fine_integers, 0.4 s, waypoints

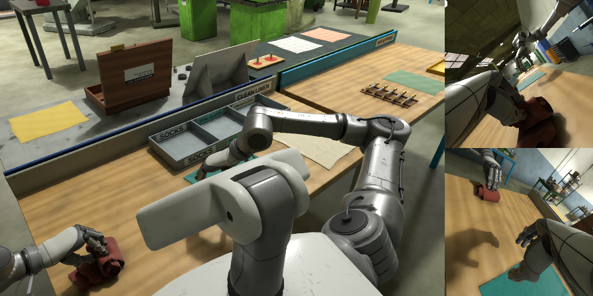R 512 -150 113, 0 0 -100, 61 79 0, 59, tips 12 13 134, 25 88 136, 7 88 135, -12 89 131. L 485 199 61, 19 -56 -81, -25 77 -59, 6, tips 16 -33 135, 27 -54 136, 7 -56 137, -12 -53 132. Base. Camera -125 123 755, 74 -34 -58, -43 -90 -1
51224,-15004,11312,-10179,-29696,13,5948,1233,1271,13447,2489,8833,13558,650,8845,13549,-1151,8893,13147,48531,19901,6096,-4573,28583,-9334,587,1558,-3319,13543,2651,-5417,13570,728,-5635,13698,-1151,-5265,13185,0,0,0

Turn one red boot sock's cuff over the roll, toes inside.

51215,-14996,11314,-10178,-29698,4,5939,1210,1256,13443,2487,8849,13559,647,8886,13546,-1148,8909,13148,48503,20203,5974,-4577,28549,-9515,52,1731,-4949,13077,2336,-4497,13199,652,-4978,13401,-1135,-5169,13155,1,14,0
